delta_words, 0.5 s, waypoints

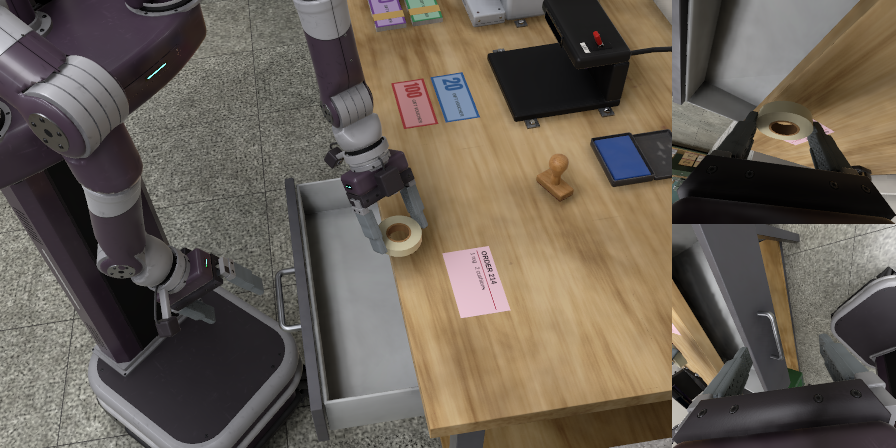R -256 960 690, 50 84 19, -84 53 -12, 94. L 17 895 755, 29 86 -41, 81 0 58, 71. Camera 1771, -7 75 66, 100 9 0

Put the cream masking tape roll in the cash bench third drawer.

R right 0 tipaway 0 L left 57 down 21 near 69 cw 25 close 10
